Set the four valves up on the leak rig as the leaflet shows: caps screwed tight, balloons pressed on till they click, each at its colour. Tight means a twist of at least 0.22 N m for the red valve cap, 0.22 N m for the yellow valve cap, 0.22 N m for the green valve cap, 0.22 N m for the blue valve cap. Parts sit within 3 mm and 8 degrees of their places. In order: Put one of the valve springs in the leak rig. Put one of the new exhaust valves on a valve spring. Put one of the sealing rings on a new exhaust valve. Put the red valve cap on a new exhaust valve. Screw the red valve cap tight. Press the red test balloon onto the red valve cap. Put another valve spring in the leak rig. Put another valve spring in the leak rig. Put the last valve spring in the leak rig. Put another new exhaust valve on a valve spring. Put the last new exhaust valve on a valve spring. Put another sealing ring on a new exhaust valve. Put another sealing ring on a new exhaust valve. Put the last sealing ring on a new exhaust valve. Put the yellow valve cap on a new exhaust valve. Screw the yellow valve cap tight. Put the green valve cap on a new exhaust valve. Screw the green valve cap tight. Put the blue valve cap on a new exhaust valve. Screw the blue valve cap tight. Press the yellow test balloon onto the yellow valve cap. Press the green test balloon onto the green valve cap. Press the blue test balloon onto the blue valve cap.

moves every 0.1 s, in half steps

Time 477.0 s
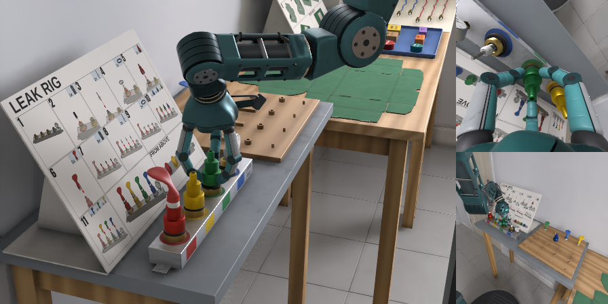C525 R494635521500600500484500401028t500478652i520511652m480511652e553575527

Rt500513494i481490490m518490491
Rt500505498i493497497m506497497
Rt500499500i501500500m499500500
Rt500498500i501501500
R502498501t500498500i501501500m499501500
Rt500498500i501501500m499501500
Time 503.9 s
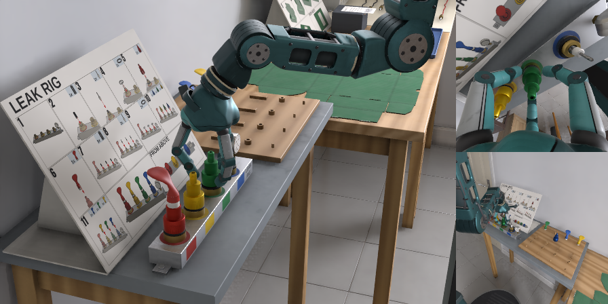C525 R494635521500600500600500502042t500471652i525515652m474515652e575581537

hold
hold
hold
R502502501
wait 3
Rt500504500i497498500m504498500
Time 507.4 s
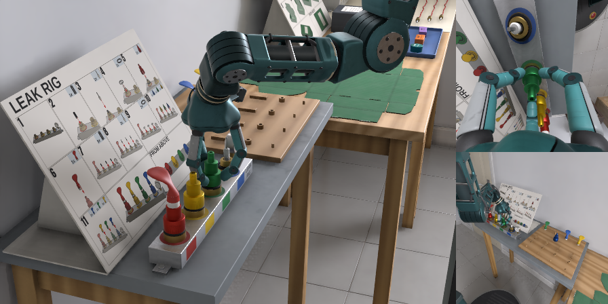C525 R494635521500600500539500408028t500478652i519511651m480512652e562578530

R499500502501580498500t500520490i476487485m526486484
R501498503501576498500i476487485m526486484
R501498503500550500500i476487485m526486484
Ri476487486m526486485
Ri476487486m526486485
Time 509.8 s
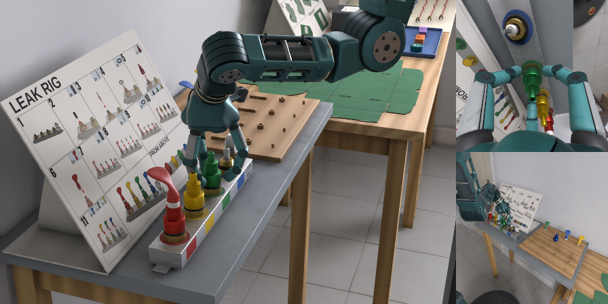C525 R494635521501600500547500412042t500471653i525515653m475514652e563578530

R500500500499406502500
R499502502499406502500
R500502500500404500500
R500500500500404500500
R499498502499412502500
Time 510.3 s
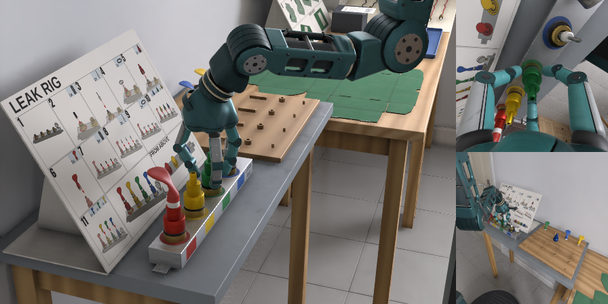C525 R494635521501600500597499476042t500471653i525515653m475514652e573580536

R499498502499442502500
hold
hold
hold
hold
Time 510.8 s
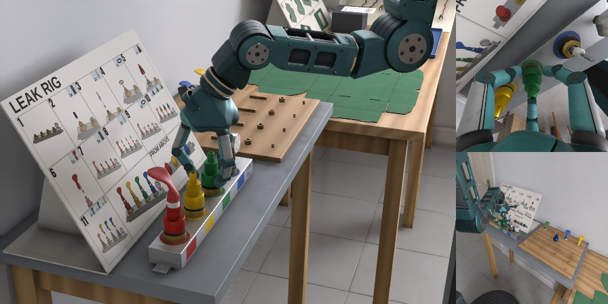C525 R493635521500600500600500502042t500471653i525515653m475514652e575581537

hold
hold
R502502501
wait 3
Rt500506500i495497500m504498501
hold
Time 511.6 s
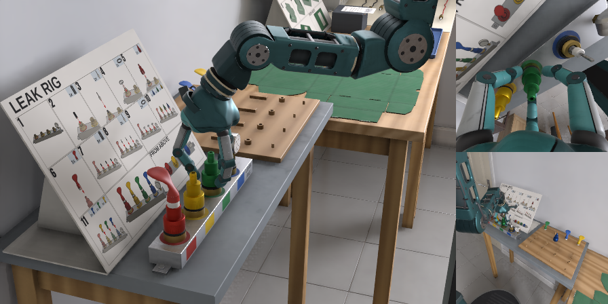C525 R494635521500600500600500501040t500472653i525514653m475514652e575581537

Rt500506500i495497500m504498500
Rt500501499i495497499m506497499
Rt500500499i495497499m502499499
Rt500506497i494496497m507496497
Rt500515494i484491492m516490492
Rt500522491i477487486m524486486
Rt500517493i481489490m520488490
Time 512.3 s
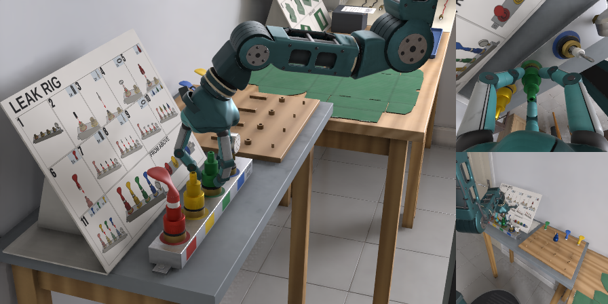C525 R494635521500600500600500501029t500477652i519511652m479512652e575581537

Ri482489490
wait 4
R499498497
hold
hold
R499498497500530500500t500519491i478487487m523486486
R501498498500562500500t500521490i476486485m526484484
R501498498500580500500t500522489i475485484m527484483
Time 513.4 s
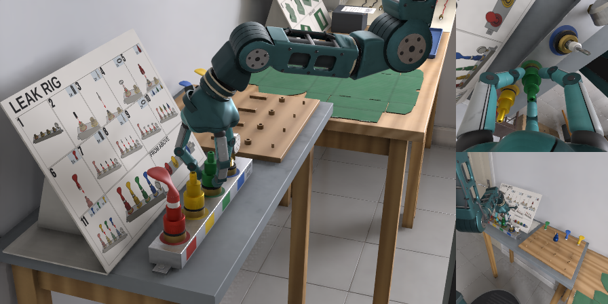C525 R494635521500600500598500482029t500477652i519511652m480512652e574581536

R499496497500582500500m527484483
R499496497500580500500m527484483
R498498499500580500500m526484483
R500498500502582501500m526483483
R500496500502582501500
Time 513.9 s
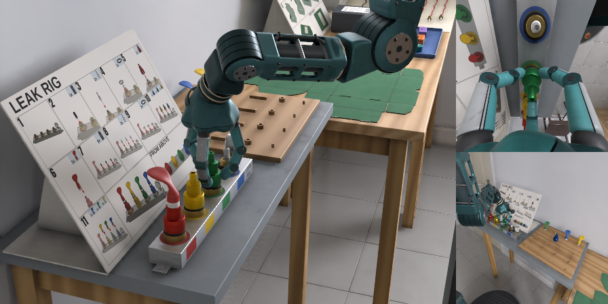C525 R494635521500600499563500422028t500478652i518511652m479512652e566579532

R498496499500582500500
R498496499501580498500t500522490m527483483
R499496502501580498500m527483484
R499496502500576500500m527483483
R499496502500550500500m527483483
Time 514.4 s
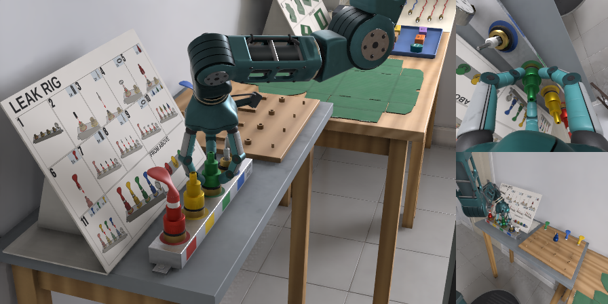C525 R494635521500600500498500400028t500478652i518511652m479512652e555576528

Rm527483483
Rm527483483
Rm527483483
Rt500516493i481489489m521486488
Rt500505498i493496497m508495497
Rt500499500i501500500m499500500
R499498502t500499500
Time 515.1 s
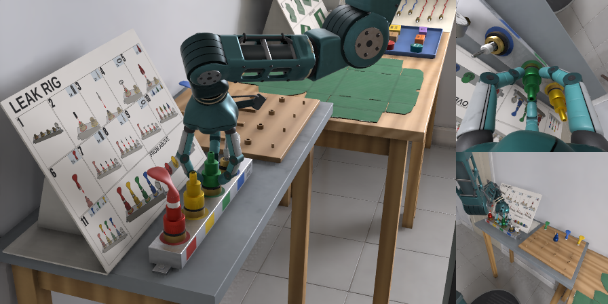C525 R494635521500600500490500401031t500477653i520511652m478513653e554576527

Rt500498500i501501500m499501500
Ri501501499m499501499
Rt500495499i504502499m496502499
Rt500496500i504502500
Rm498501500
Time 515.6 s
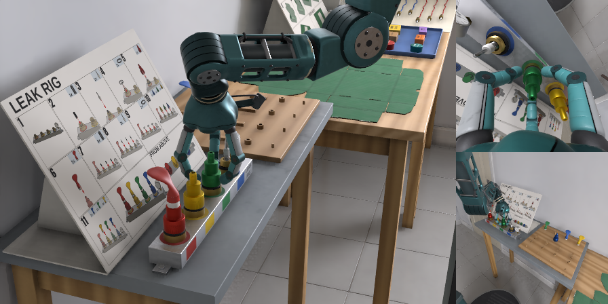C525 R494635521500600500490500401041t500472652i524514652m474515652e554575527

hold
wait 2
R500500500500494500500
R500500500500464500500
R501500498500428500500
R501500498500408500500
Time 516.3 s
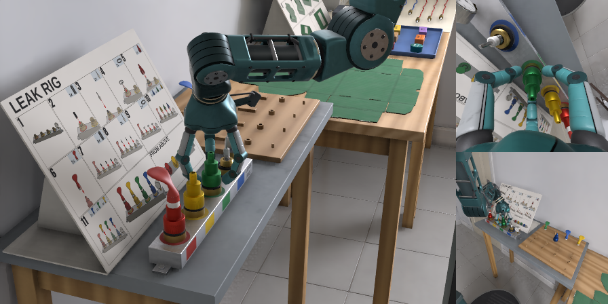C525 R494635521500600500514500401042t500471653i525515652m474515652e557577528

R500500500500404500500
R499500502500404500500
R501500503499406502500
R500500500499406502500
R500500500499404502500
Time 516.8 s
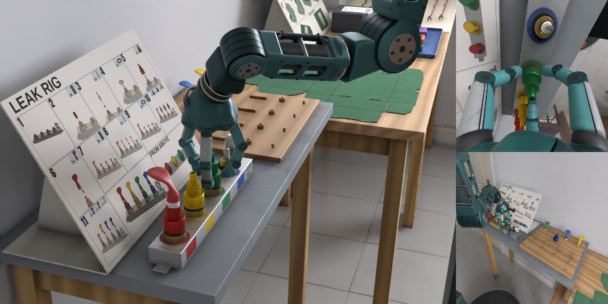C525 R494635521501600500579499438042t500471653i525515652m474515652e570580534

R500500500499404502500
R499500502499410502500
R499500502499442502500
hold
R500500500500496500500
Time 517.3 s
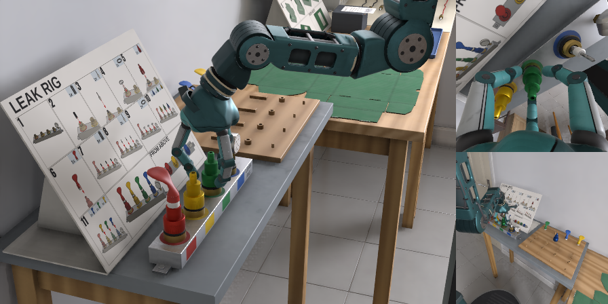C525 R494635521500600500600500502042t500471653i525515652m474515652e575581537

hold
hold
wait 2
R502502501
hold
hold
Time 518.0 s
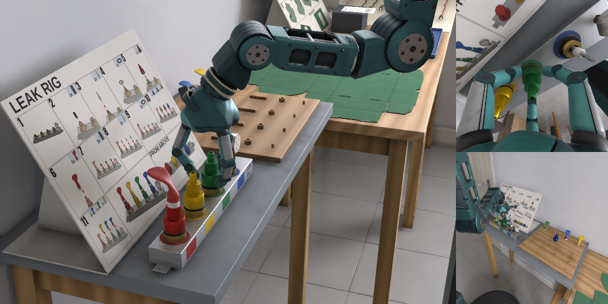C525 R494635521500600500600500502042t500471653i525515652m474515652e575581537

hold
Rt500505500i496497500m504498500
hold
Rt500505500m504498500
Rt500505500i495497500m504498500
Rt500500499m504498500
Ri499500500m501499500
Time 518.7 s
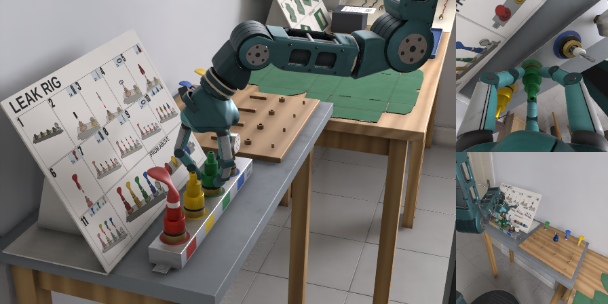C525 R494635521500600500600500502032t500476653i521512653m479512653e575581537

Rt500509496i490494495m510494495
Rt500518493i480489489m519489490
Rt500524490i473484483m526485484
Rt500522490
hold
R502500501
hold
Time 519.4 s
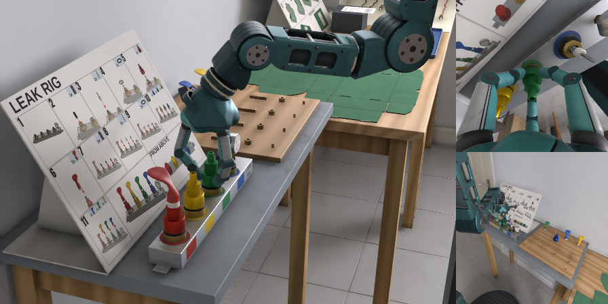C525 R494635521500600500600500502028t500478652i519511652m480511652e575581537

R502500501501518498500
R502500501501548498500
R502500501500570500500
R502500501500578500500
R502500501500580500500
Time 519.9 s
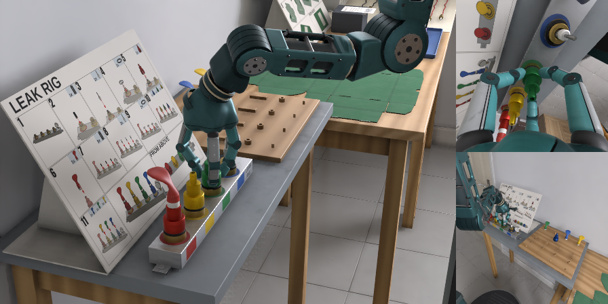C525 R494635521500600499592500461028t500478652i519511652m480511652e573580535

R502500501501580498500
R502500501501580498500
R502500501501580498500
R502500501500580500500
R502500501500580500500
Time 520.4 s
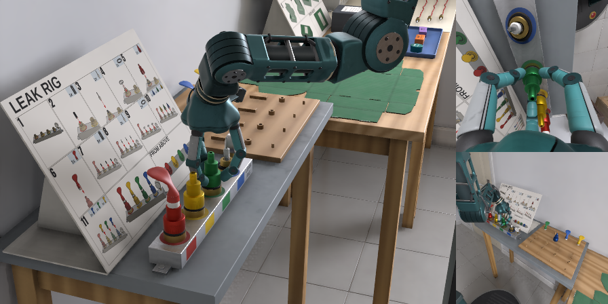C525 R494635521500600500545500411028t500479652i519511652m480511652e563579530

R502500501501580498500
R502500501501580498500
R501500503501562498500
R501500503500532500500
hold
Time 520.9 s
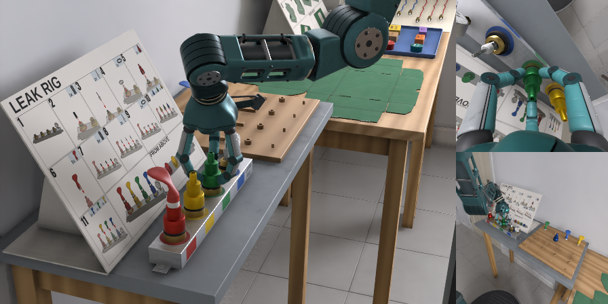C525 R494635521500600500489500401028t500479652i519511652m480511652e554576527

hold
Rt500515493i480488488m520489489
Rt500505498i493496497m507496497
Rt500499500i501500500m499500500
Rt500499500
Rt500498500i501501500m499501500
Rt500498500i501501500m499501500
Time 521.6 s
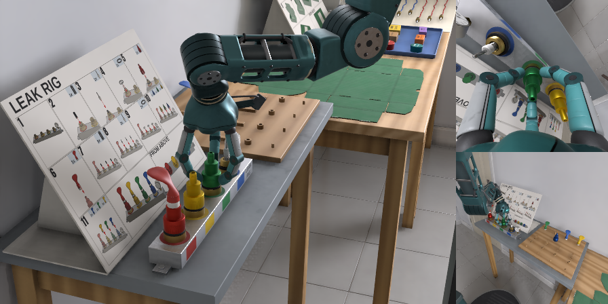C525 R494635521500600500489500401032t500477652i521512653m478513652e554576527

R500500500500500500500t500495500i504502500m497502500
R500500500m497502500
Rt500496500m497502500
Rm499500500
hold
hold
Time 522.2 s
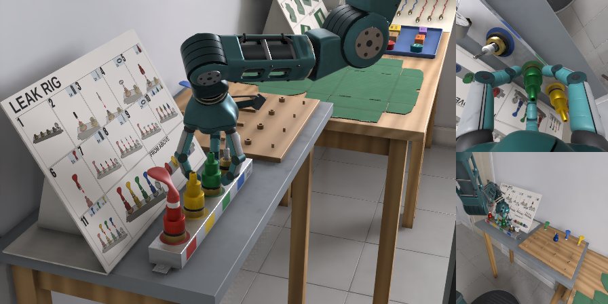C525 R494635521500600500489500401042t500471652i525514653m474515652e554576527

R500500500500494500500
R500500500500462500500
R501500498500428500500
R501500498500408500500
R500500500500404500500
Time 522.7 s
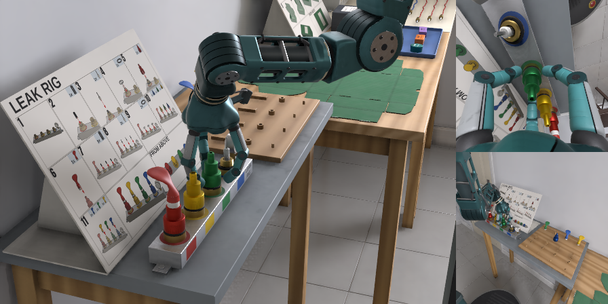C525 R494635521500600500531500405042t500471652i525514653m474515652e560578529

R499500502500404500500
R499500502500406500500
R500500500499406502500
R500500500499404502500
R502500501499404502500
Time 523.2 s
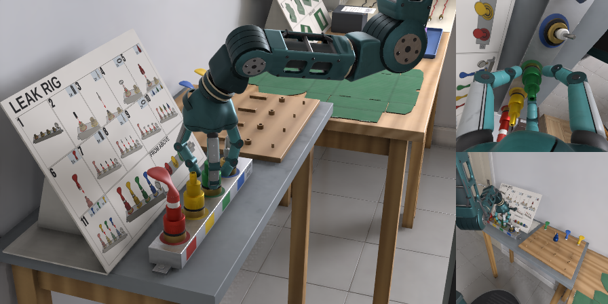C525 R494635521501600500592499460042t500471652i525514653m474515652e572580535

R500500500499410502500
R499500502499442502500
hold
hold
hold
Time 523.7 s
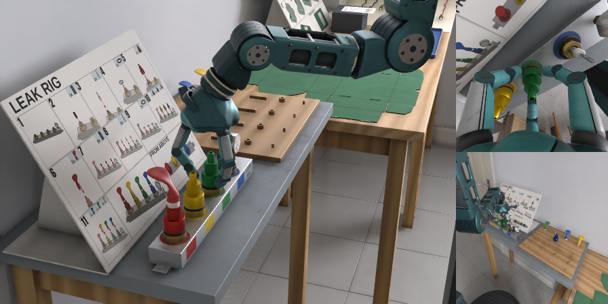C525 R493635521500600500600500502042t500471652i525514653m474515652e576581537

Rt500502500i497498500m502499500
Rt500504500i495497500m504498500
Rm504498500
Rt500504501i495497500m504497500
Rt500504501i495497500m504497500
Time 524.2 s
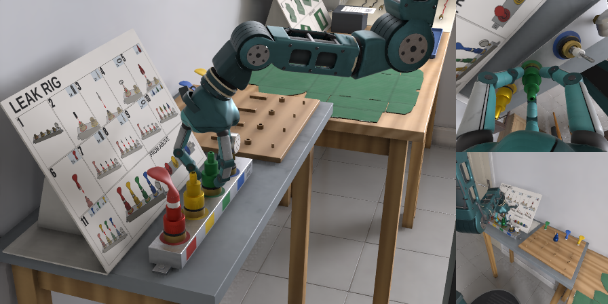C525 R494635521500600500600500501032t500475653i520512653m478513653e576581537

Rt500504500i498499500m501500500
Rt500504498i494496497m506497497
Rt500512494i484491491m516491492
Rt500519490i475486484m526485485
Rt500521489i473485483m527484484
hold
Rt500520490
hold
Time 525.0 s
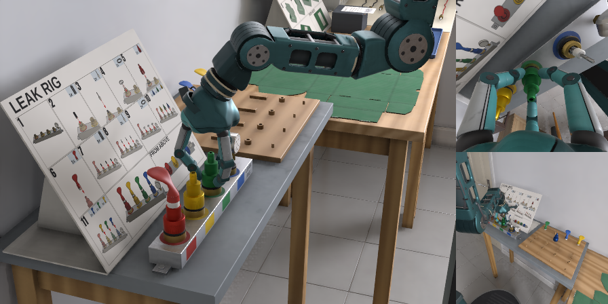C525 R494635521500600500600500501028t500478652i518510652m480512652e576581537

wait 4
R499496497
hold
hold
R500498500500530500500
R501498498500562500500
R501498498500580500500
R501498498500580500500
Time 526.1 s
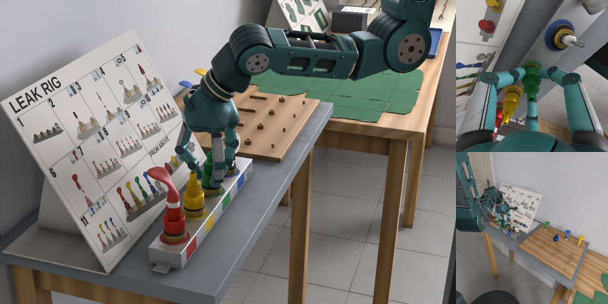C525 R494635521500600500597500474028t500478652i518510652m480512652e573580536

R500498500501580498500
R500498500501580498500
R500498500500580500500
R500498500500580500500
R499498502501580498500
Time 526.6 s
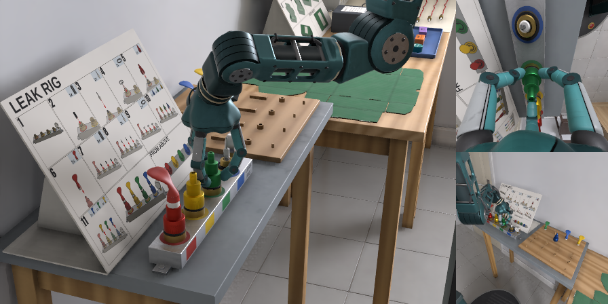C525 R494635521499600499551500414028t500478652i518510652m480512652e564579531

R499498502501580498500
R499498502501580498500
R499498502501576498500
R499498502501550498500
hold
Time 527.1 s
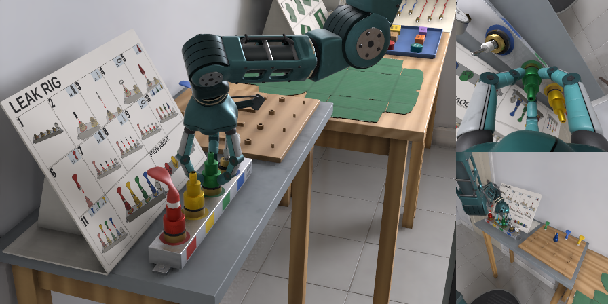C525 R494635521500600500493500400028t500478652i518510652m480512652e554576527

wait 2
Rt500510495i486492493m514492493
Rt500499500i499500500m501500500
Ri501500500m499500500
Rt500499500i501501500m499501500
Rt500498500m499501500
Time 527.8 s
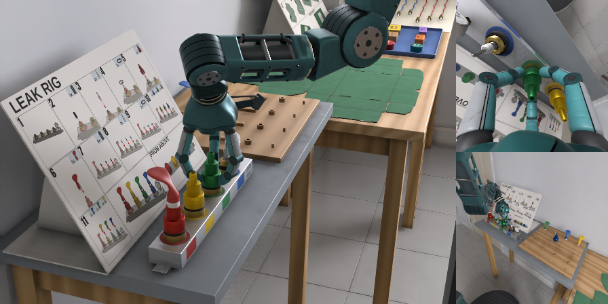C525 R494635521500600500490500401032t500476652i521512653m478513653e553575527

Rt500497500i501501499m498501499
Rt500497500i502501499m497502499
Ri502501499m498501500
hold
Rt500499500i503501500
Rt500498500
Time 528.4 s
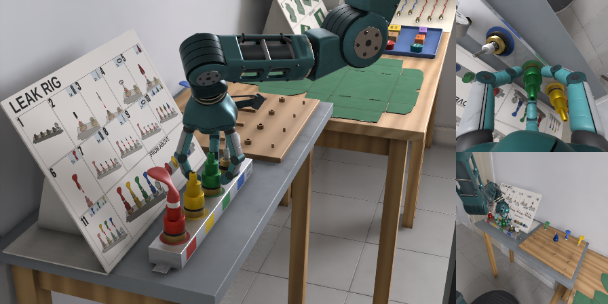C525 R494635521500600500490500401039t500473652i524514652m475515652e553575527

hold
R500500500499480502500
R500500500499446502500
R502500501500416500500
R502500501500406500500
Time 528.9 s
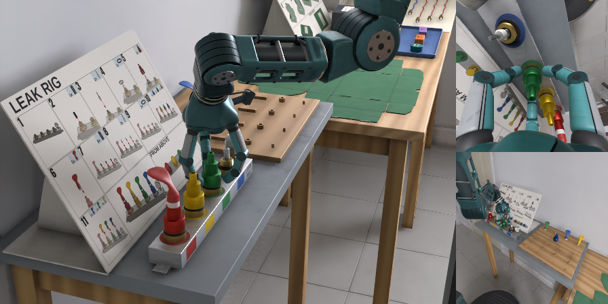C525 R494635521500600500531500405041t500471652i525514652m475515652e559577529

R502500501500404500500
R500500500500404500500
R498500499500404500500
R500500500499406502500
R500500500499406502500
